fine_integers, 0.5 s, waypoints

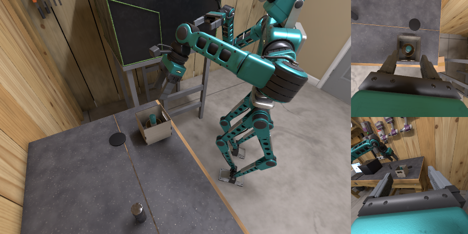R 394 -7 296, 46 89 -7, 88 -46 -9, 94. L 450 466 219, 39 31 -87, 62 -78 0, 60. Camera 233 937 612, 22 -66 -72, -95 -31 -2
39437,-719,29565,-16360,-8967,-14407,9400,45019,46631,21911,-27195,-9437,-7237,6032

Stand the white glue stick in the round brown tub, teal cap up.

done
